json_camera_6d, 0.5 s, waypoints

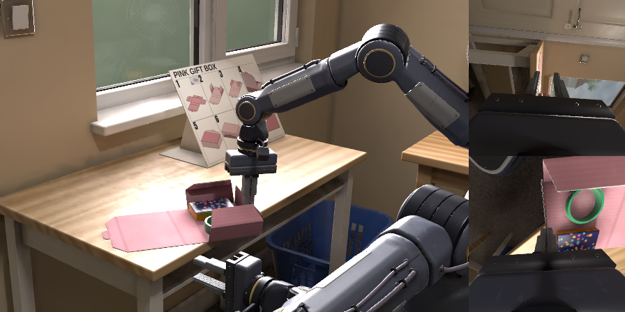R 32 105 1433, -6 95 31, -95 5 -32, 1. L -62 215 1156, -80 -21 56, 3 -95 -32, 27. Base. Camera 609, 3 -95 -32
{"right": {"position": [0.032, 0.105, 1.433], "rotation": [0.321, 0.314, -0.894, -0.945, 0.048, -0.322], "gripper": 0.001}, "left": {"position": [-0.062, 0.215, 1.156], "rotation": [-0.596, 0.242, -0.766, 0.029, -0.946, -0.322], "gripper": 0.027}, "base": [0.000, 0.000, 0.000]}

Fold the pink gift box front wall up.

{"right": {"position": [0.016, 0.100, 1.446], "rotation": [0.625, 0.265, -0.734, -0.779, 0.150, -0.609], "gripper": 0.004}, "left": {"position": [-0.062, 0.216, 1.155], "rotation": [-0.595, 0.242, -0.766, 0.029, -0.946, -0.322], "gripper": 0.027}, "base": [0.000, 0.000, 0.000]}
